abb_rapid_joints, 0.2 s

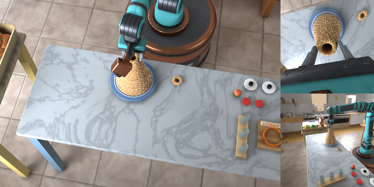R joints 0 4 93 0 83 -10, 700 1 228, 1 0 -100, -17 98 0, 60. Camera 1485 315 1620, -41 -15 -90, -33 95 -1
MoveAbsJ [-0.1,3.7,92.6,0.0,82.9,-9.9], vmax, fine, tool0;
g_MoveTo 60.4;

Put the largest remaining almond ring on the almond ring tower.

g_MoveTo 70.8;
